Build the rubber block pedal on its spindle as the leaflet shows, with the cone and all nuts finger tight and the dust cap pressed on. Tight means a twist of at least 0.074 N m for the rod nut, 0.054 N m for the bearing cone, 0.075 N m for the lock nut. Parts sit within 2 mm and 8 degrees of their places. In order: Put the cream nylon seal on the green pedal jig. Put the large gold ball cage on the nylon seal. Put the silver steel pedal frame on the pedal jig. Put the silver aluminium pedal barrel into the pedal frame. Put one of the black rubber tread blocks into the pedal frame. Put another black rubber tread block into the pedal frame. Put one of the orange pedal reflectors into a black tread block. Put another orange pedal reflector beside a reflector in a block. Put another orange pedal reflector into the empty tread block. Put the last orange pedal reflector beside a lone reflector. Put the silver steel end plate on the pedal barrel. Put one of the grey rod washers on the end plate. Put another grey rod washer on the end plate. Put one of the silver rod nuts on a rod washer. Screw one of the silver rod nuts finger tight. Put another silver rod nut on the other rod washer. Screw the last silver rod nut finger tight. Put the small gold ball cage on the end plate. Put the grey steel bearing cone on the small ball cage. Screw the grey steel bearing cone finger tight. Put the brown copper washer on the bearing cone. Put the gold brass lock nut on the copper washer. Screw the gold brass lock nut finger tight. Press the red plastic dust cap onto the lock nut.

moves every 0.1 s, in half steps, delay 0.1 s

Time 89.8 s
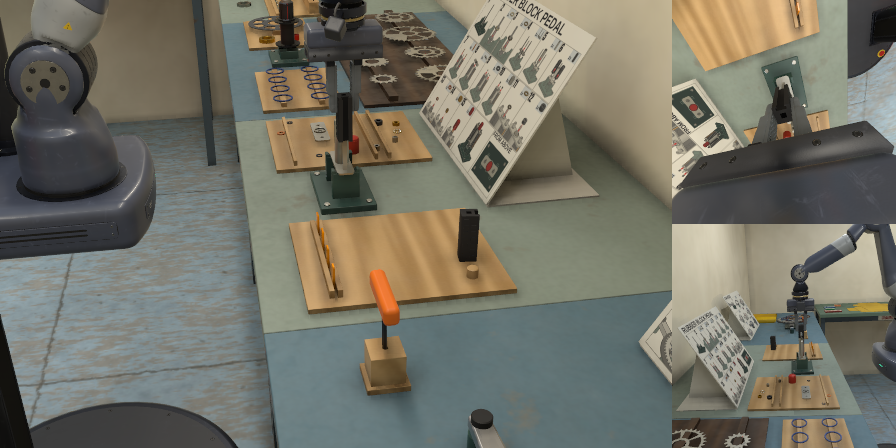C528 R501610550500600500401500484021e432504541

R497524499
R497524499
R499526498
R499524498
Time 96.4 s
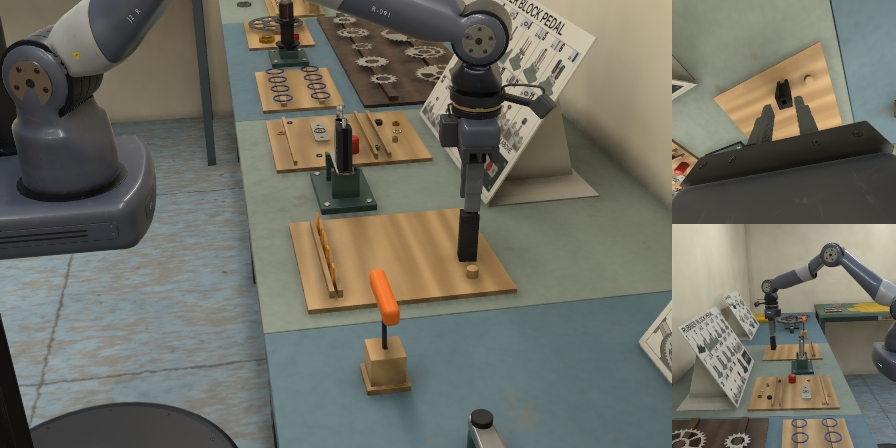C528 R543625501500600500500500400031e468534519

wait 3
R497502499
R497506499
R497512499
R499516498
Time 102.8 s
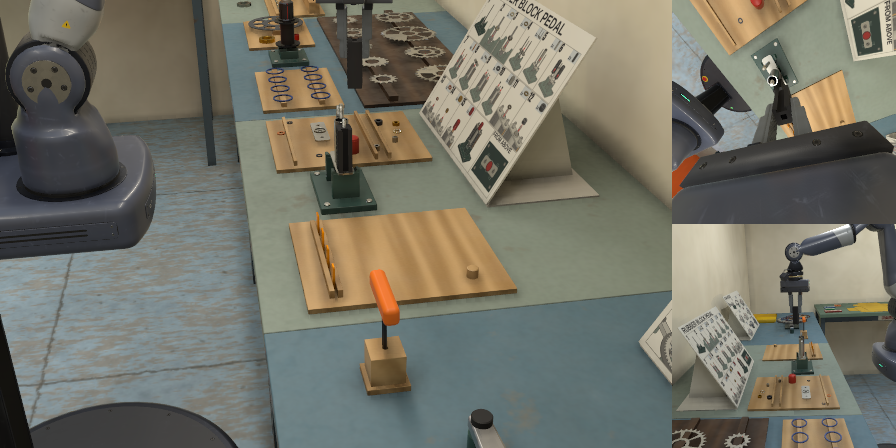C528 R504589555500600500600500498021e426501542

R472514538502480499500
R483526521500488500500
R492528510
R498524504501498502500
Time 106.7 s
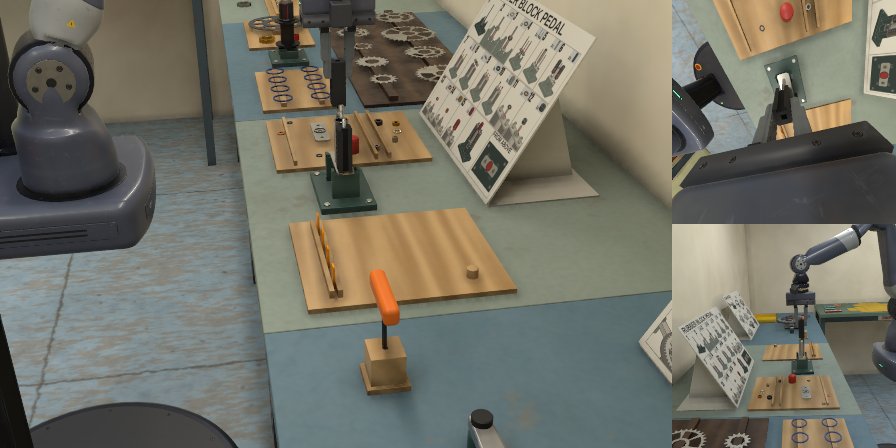C528 R499601565499600500599501516021e427502545

R499506498
R499506498
R501506497
R499504498
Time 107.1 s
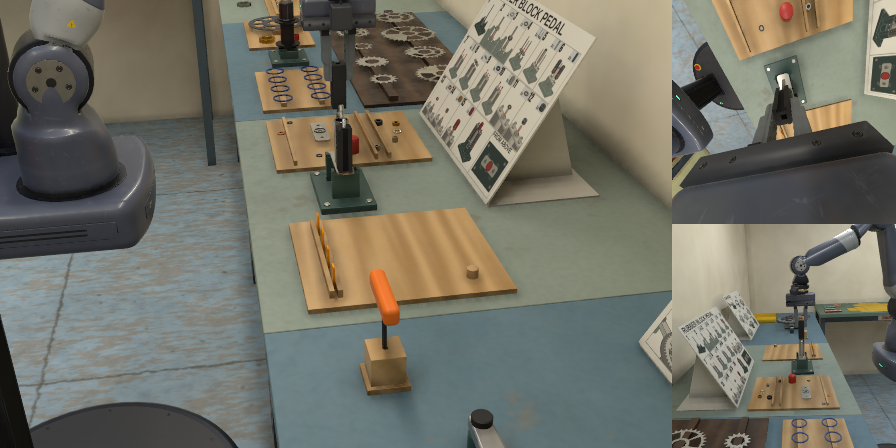C528 R499602565500600500599500516021e428502545

hold
R499500498
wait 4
R497500499
hold
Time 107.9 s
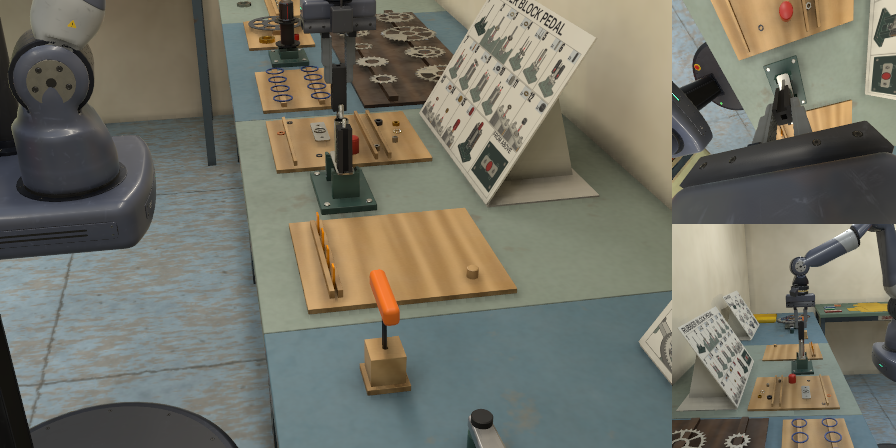C528 R499603565499600500599501516021e428502545

R497502499
hold
R497504499
R496506498
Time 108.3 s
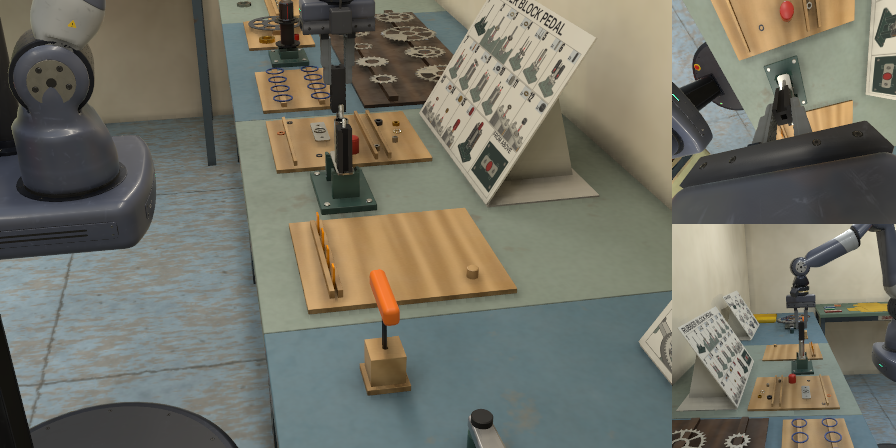C528 R499603565500600500599500516021e428502545

R496506498
R499506498
R499508498
R499508498
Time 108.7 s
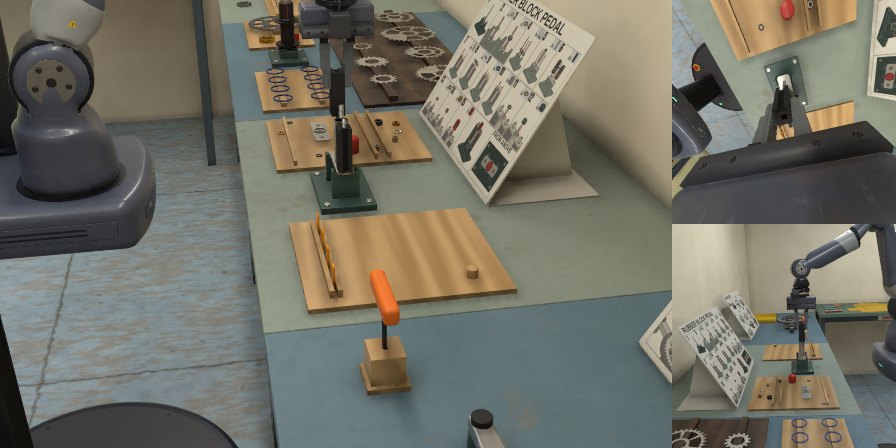C528 R498605565500600500599500516021e428503546

R499508498
R499506498
hold
R497500499
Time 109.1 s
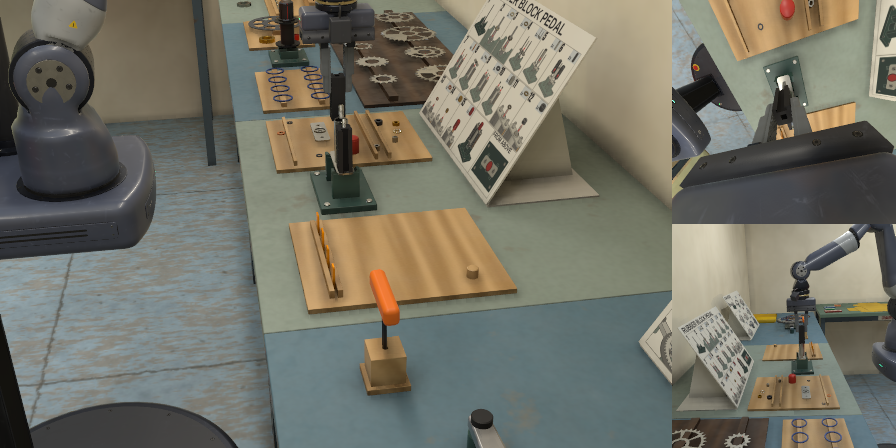C528 R498607565500600500599500516021e429503546

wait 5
R499502498
R499506498
R499512498
R499518498
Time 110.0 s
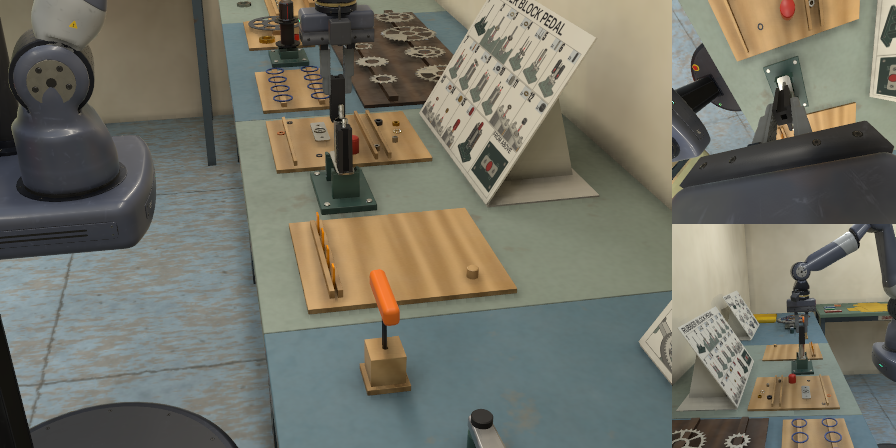C528 R498607565500600500599500516021e430503546

R499522498
R499526498
R497526499
R496526501
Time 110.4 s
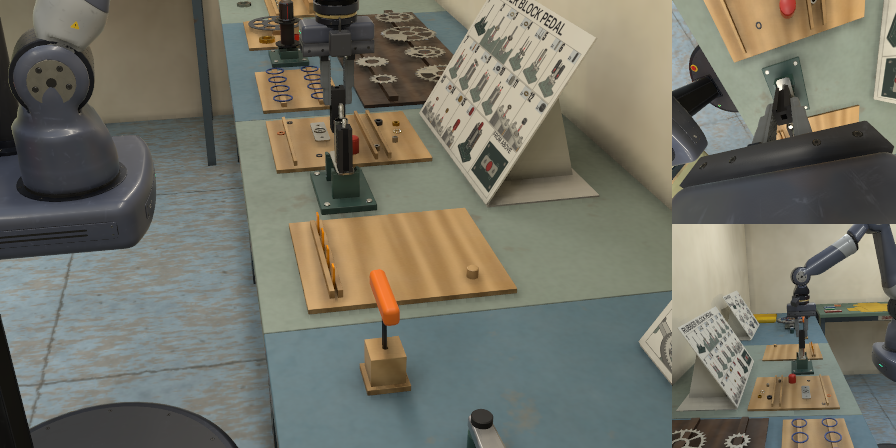C528 R498613565500600500599500516021e432504547

R496524501
R497524499
R499520498
R499516498
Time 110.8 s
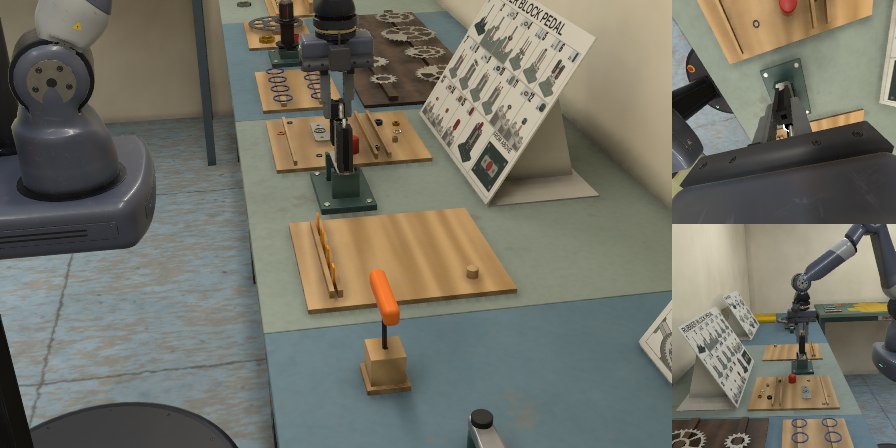C528 R498618565500600500599500516021e435506547

R499512498
R498508497
R498506497
R498506497
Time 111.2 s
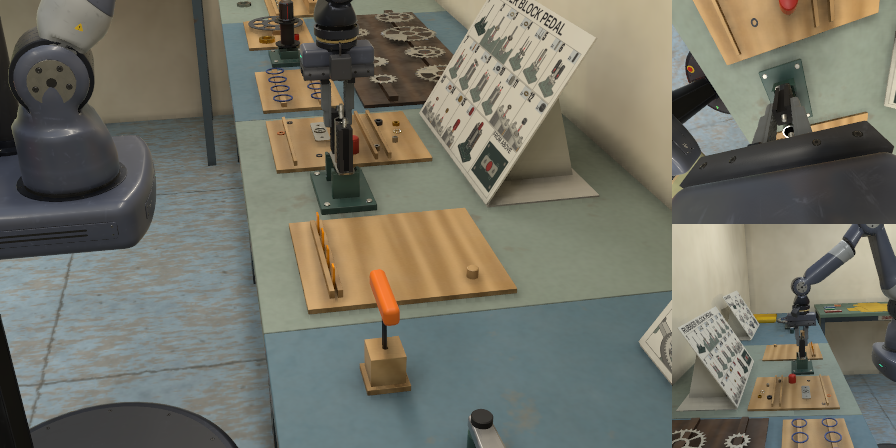C528 R498621565500600500599500516021e437507548

R501504497
R501502497
hold
hold
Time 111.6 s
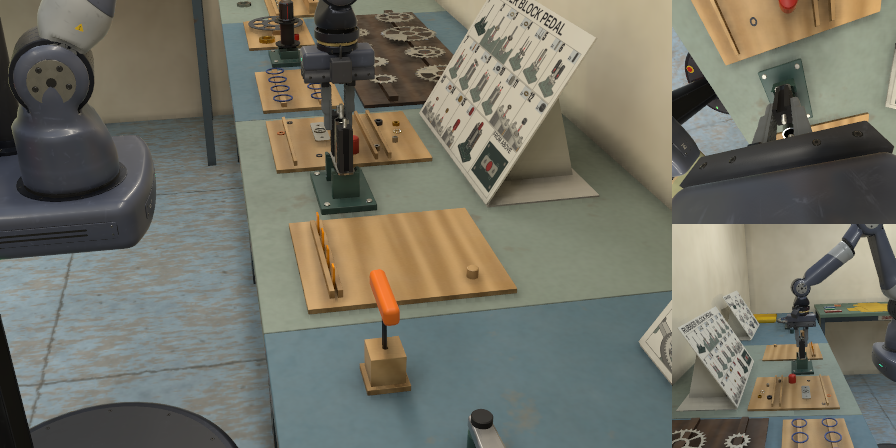C528 R498622565500600500599500516021e438507548

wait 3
R499500498499500498514
R499500498499500498510
hold
hold
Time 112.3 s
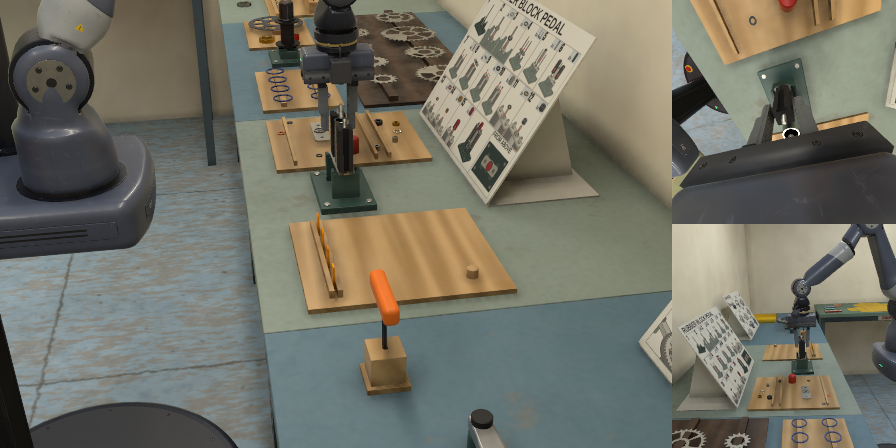C528 R498622564500600499599500516031e438507548

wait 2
R499494498
R500486500
R500476500
R497466499
R499454498
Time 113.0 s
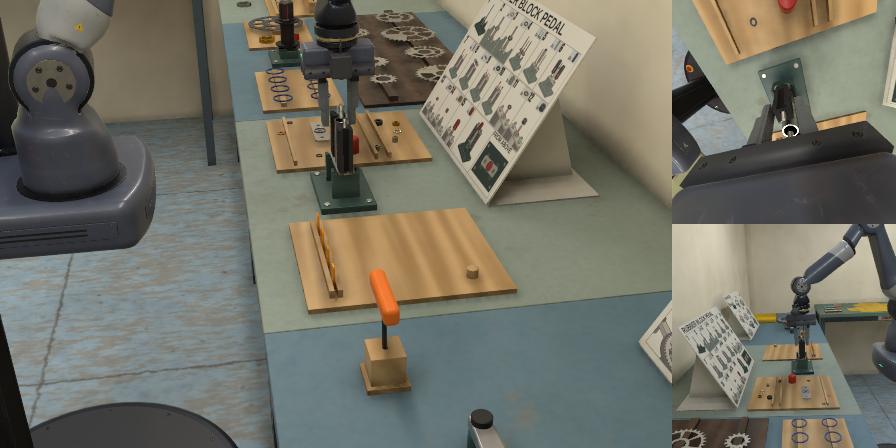C528 R499620565500600499599500516031e436506548

R499450498
R498454497
R498460497
R498472497
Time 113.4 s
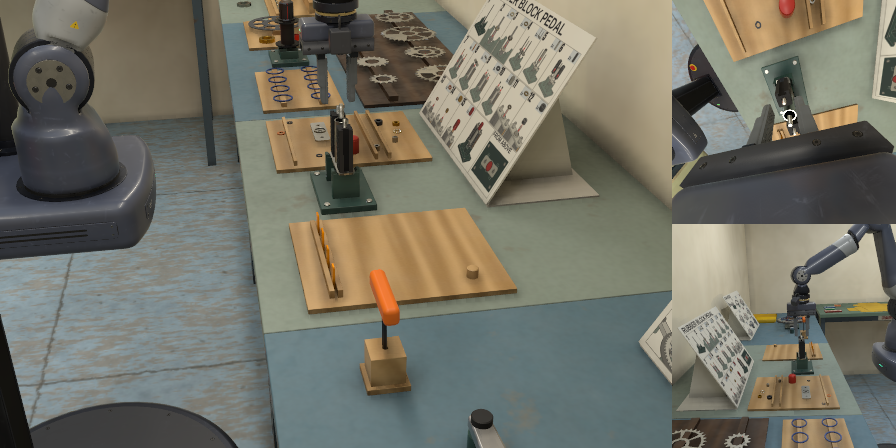C528 R498611564500600500599500516031e431504546

R499484498
hold
hold
hold
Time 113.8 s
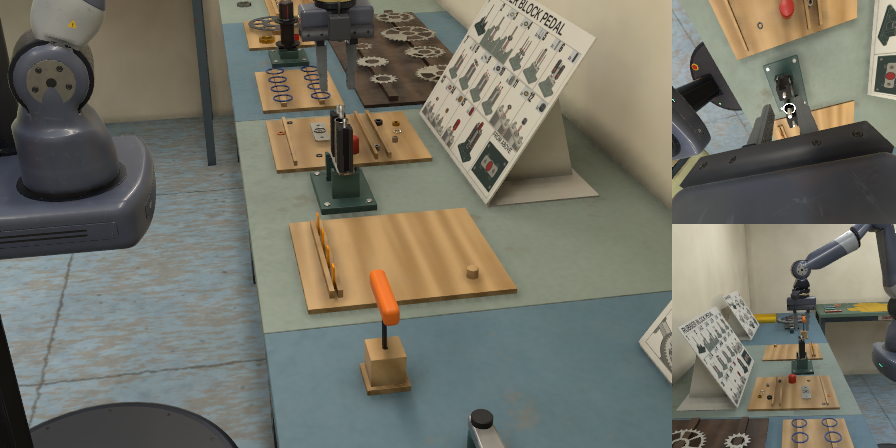C528 R498606564500600500599500516031e429503546

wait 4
R502500499
hold
hold
hold
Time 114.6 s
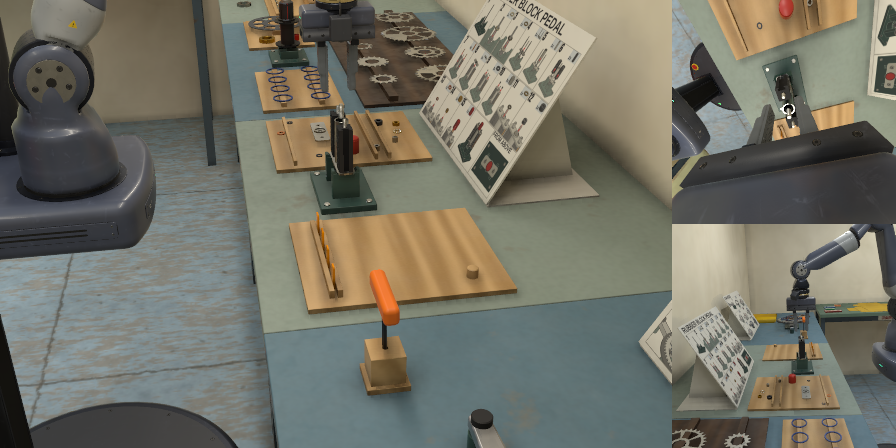C528 R499606564500600499599500516031e429503546

R498498497500502500500
R498496494500504500500
R498494489500510500500
R497492485500514500500
R497488478500520500500
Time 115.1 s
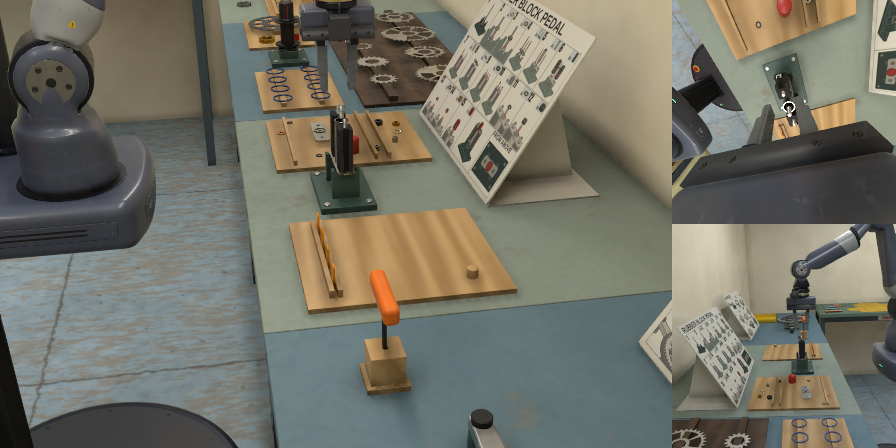C528 R499605563500600499599500512031e429503545

R498484472500524500500
R498482468500528500500
R497484466500532500500
R494492466500534500500
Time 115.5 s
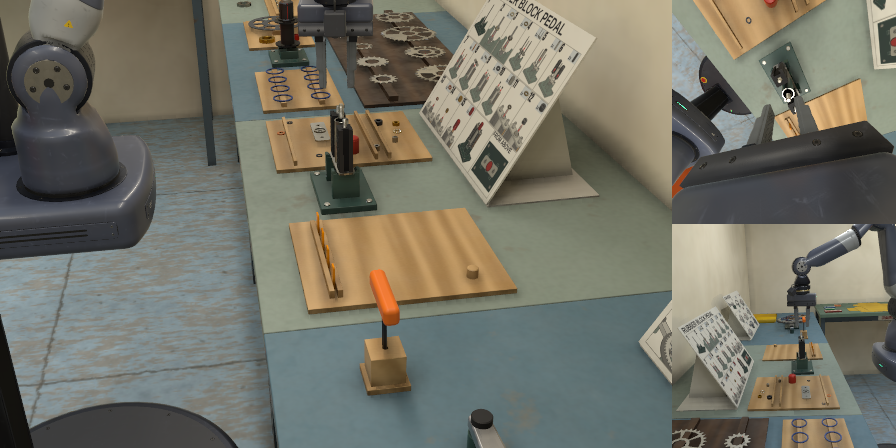C528 R498602558500600500600500494031e426502543

R493498464500534500503
R493506464500534500500
R493510464500534500500
R493512464500532500495
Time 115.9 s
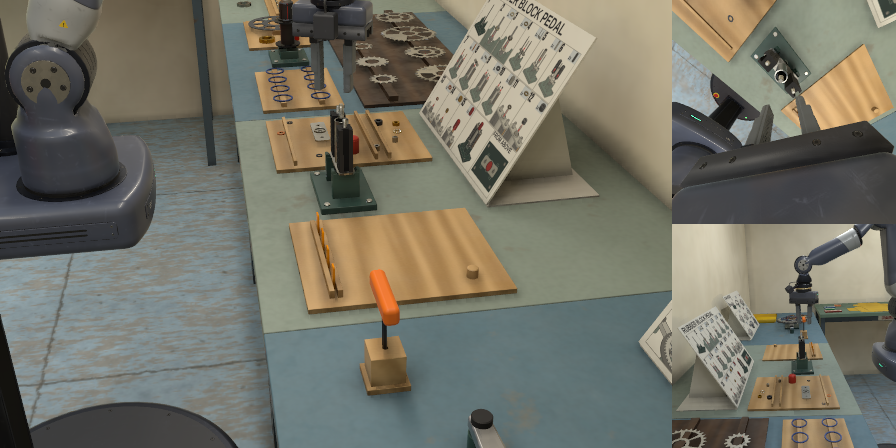C528 R497602550500600500595500468034e425501541

R491512465500534500500
R492512467500534500500
R492514467500534500500
R491514465500534500500
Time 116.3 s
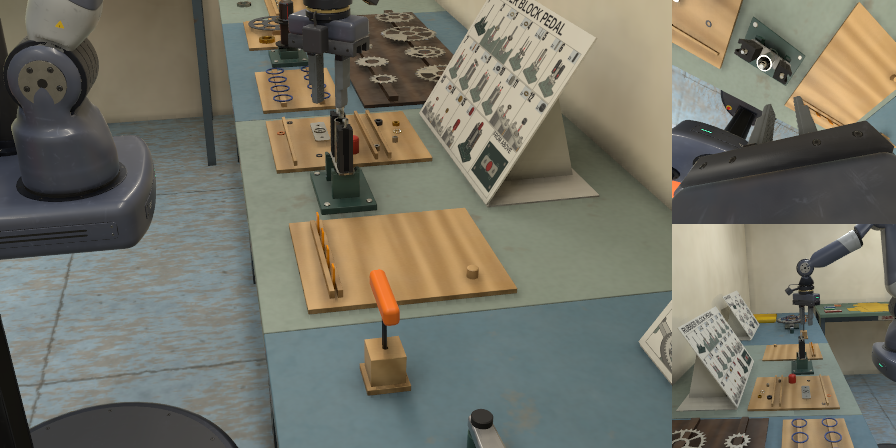C528 R495605542500600500583500445029e424501538

R493514464500534500497
R493516464500532500507
R491516465500534500500
R491514465499534498500
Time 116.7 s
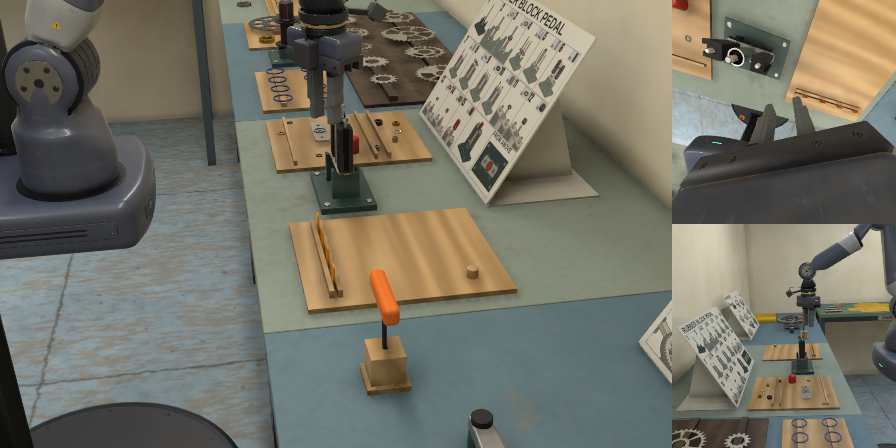C528 R494608535500600501567501425026e425501536

R494514466498532501500
R494514466498532501500
R494516466500534500503
R492518467500534500500
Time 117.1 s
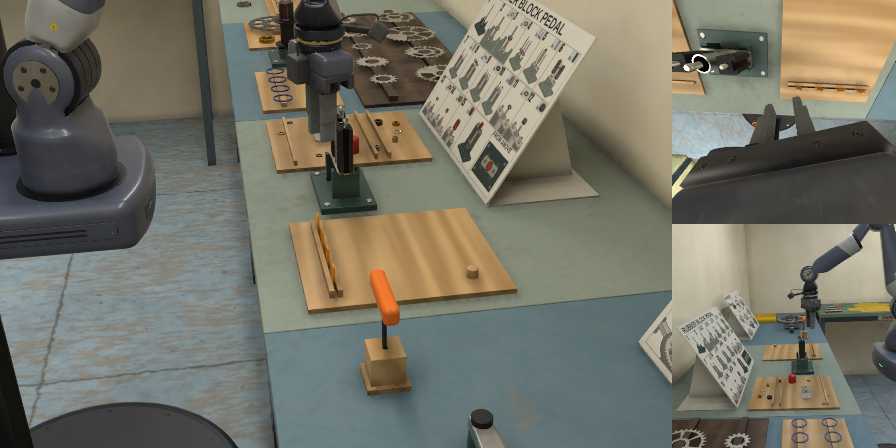C528 R493612527499600500545500411026e426501534

R494522466500534500496
R494536470499530498500
R494552477500524500497
R496560486500514500500
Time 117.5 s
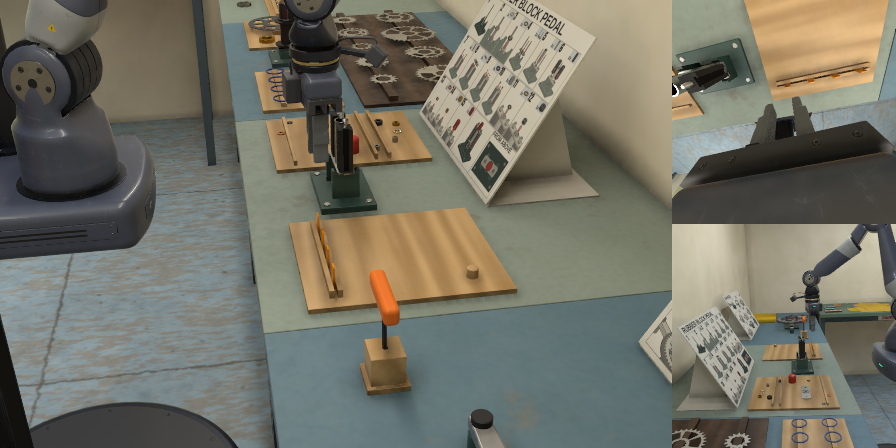C528 R491617520500600500521500402025e429503531

R498556494
R497544499
R497532499
R497524499
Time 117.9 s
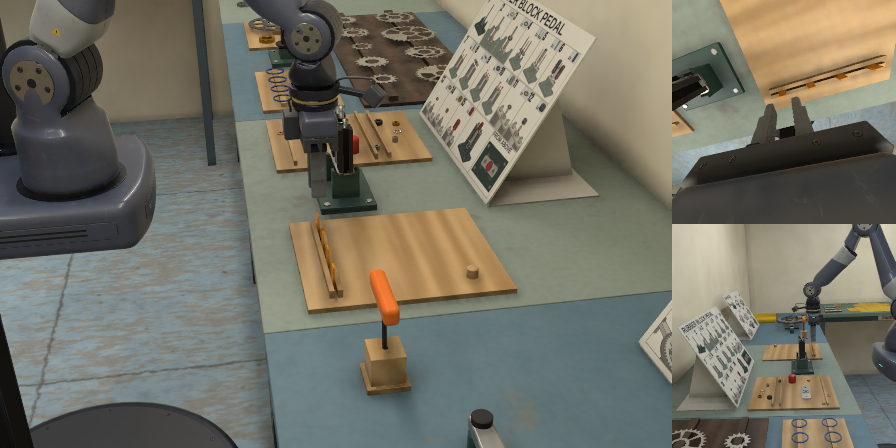C528 R491629518500600500515500401024e437506529

R500516500
R500514500
R500512500
R498508501
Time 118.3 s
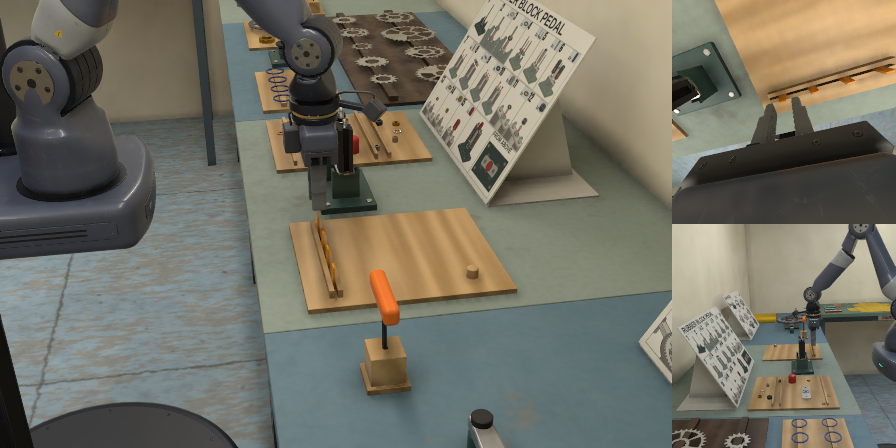C528 R491634518500600500515500401024e440508528

R498504501
hold
hold
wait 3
R500502500
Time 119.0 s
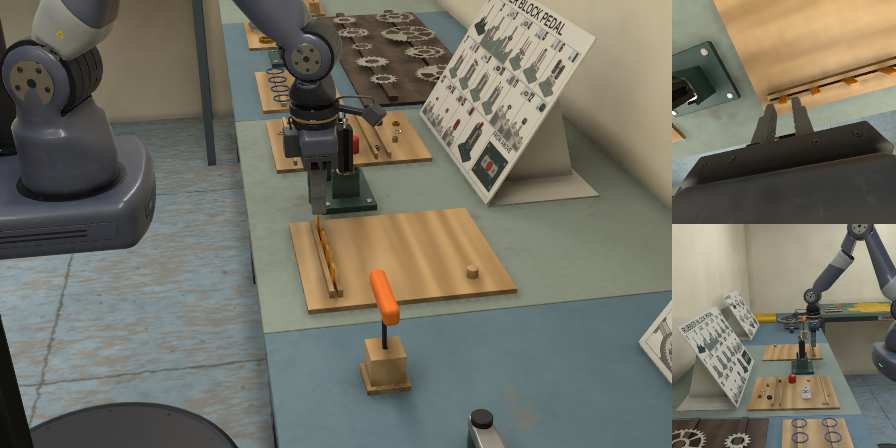C528 R491635519500600500515500401024e441509528

R500506500500500500503
R500512500
R497516499500500500496
R497518499
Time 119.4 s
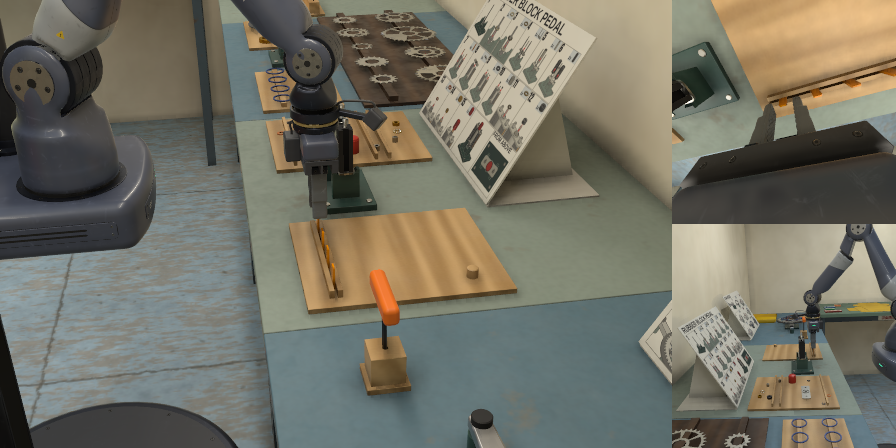C528 R491637519500600500515500401025e443509528

R498516501
R498512501
R498508501
hold
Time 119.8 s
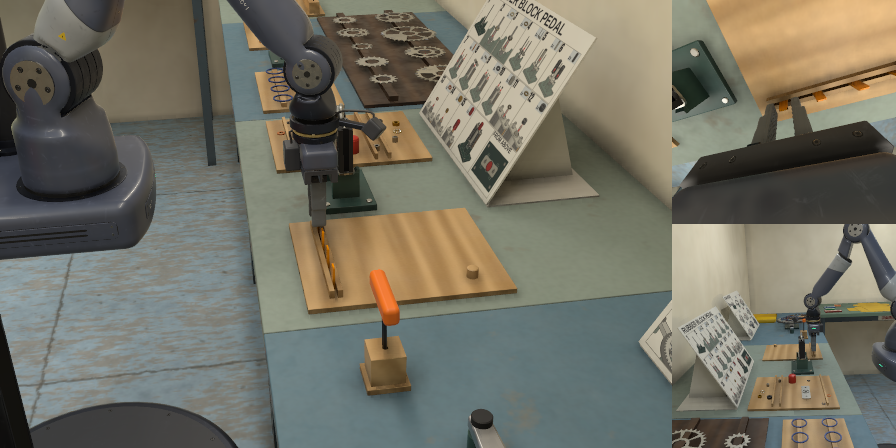C528 R491641519500600500515500401022e445511527

R499500498500500500503
hold
R500500500500500500496
hold
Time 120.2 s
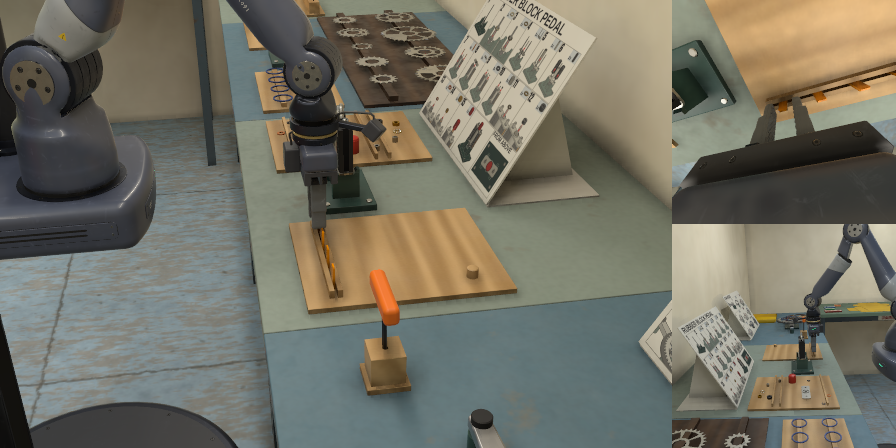C528 R490641519500600500515500401025e446511527

R500498500500500500497
R499498498
hold
hold
R498500501500500500497
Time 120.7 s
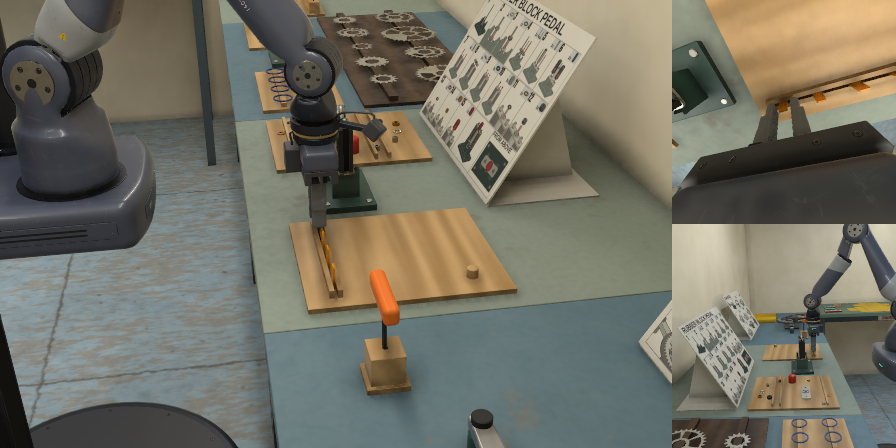C528 R491641519500600500515500401020e446511527

hold
R497500499500500500497
R499498498
R500498500500500500497
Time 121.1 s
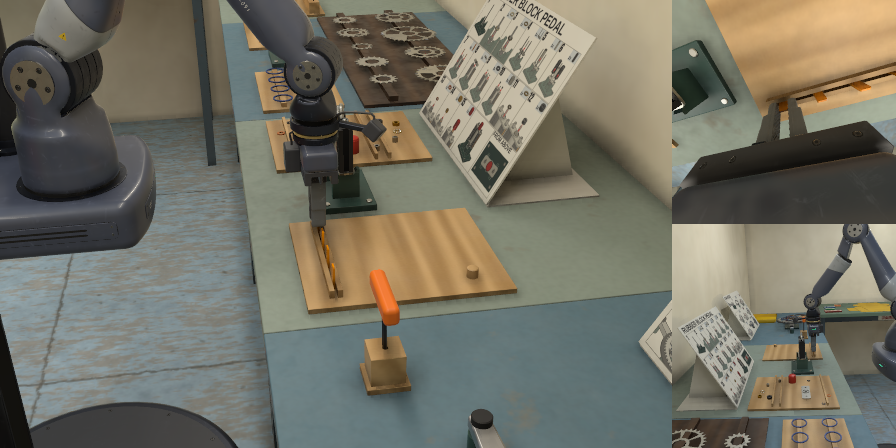C528 R490641519499600500515500401014e446511527

hold
R499500498500500500497
R499500498
hold
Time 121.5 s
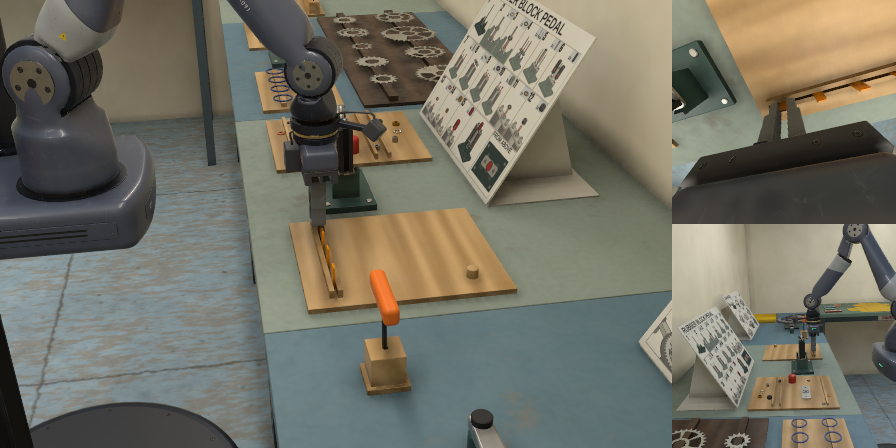C528 R491641519499600500515500401011e446511527

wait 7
R498500501
hold
R498500501
hold
hold
R500494500
R500486500
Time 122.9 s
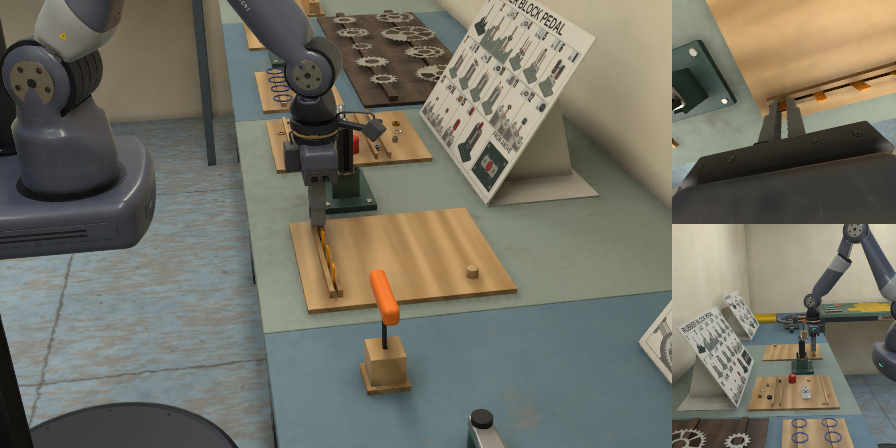C528 R490641519499600500515500401011e446511527

R500474500
R498462501
R499450498500498500500
R501442497500494500500
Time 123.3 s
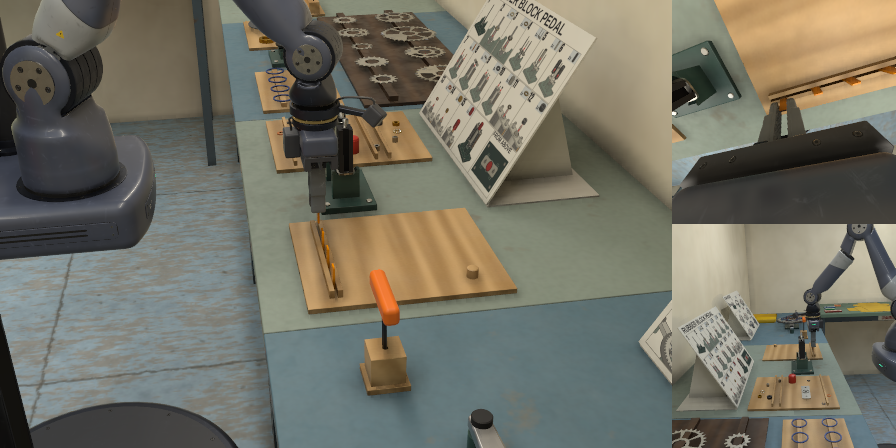C528 R491634519499600500516500401011e442509528

R503446505500484500500
R506456513500474500500
R507468517500468500500
R507476517500466500500
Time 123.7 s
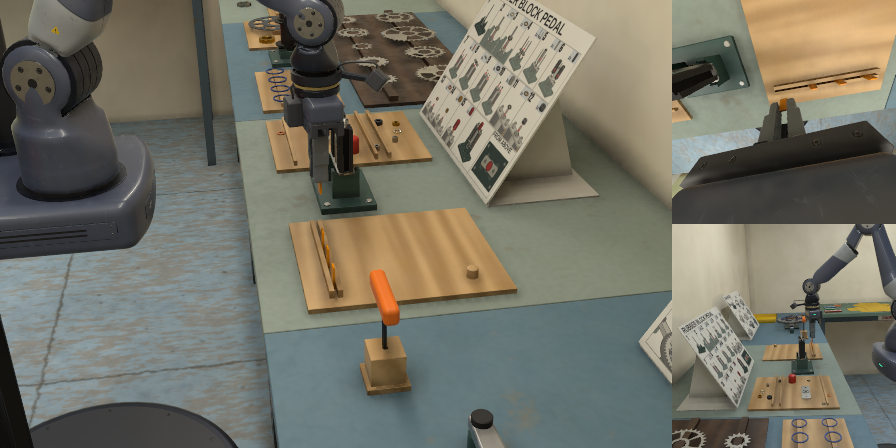C528 R491624520500600500527500404011e434505530

R506478520500466500500
R507480522500468500500
R508480519500468500500
R507480517502468499500
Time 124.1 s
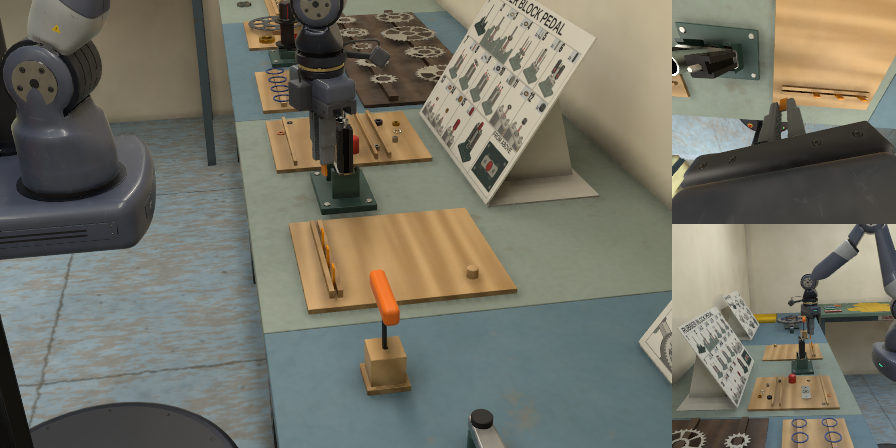C528 R493619525500600500553500415011e431504532

R506480516502466499500
R507480517500466500500
R508480519500468500500
R507478517500468500500
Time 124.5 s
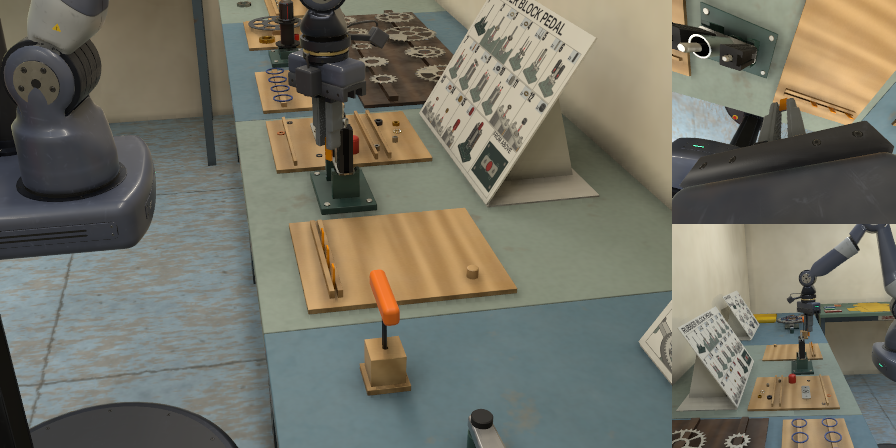C528 R495614529500600500573500432011e430503534

R507478517500468500500
R506478520500466500500
R507478517500466500500
R506478516500468500500
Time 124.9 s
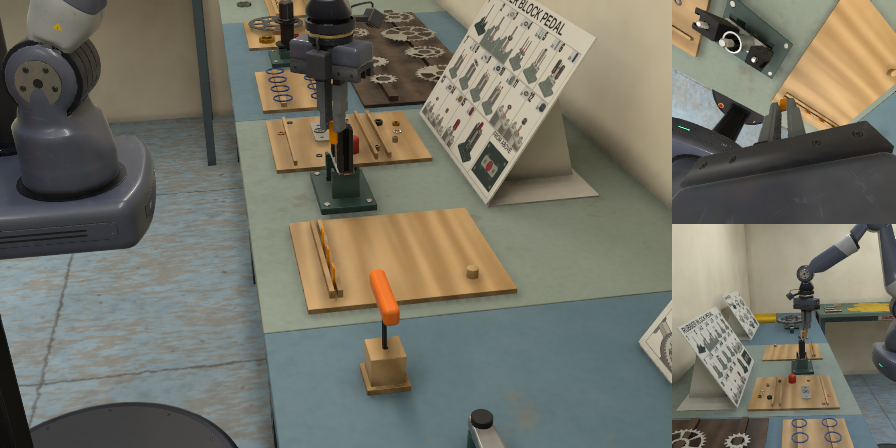C528 R497610533500600500588500453011e428502536

R507480517500468500500
R507480517500466500500
R507480517500466500500
R509480518501468502500
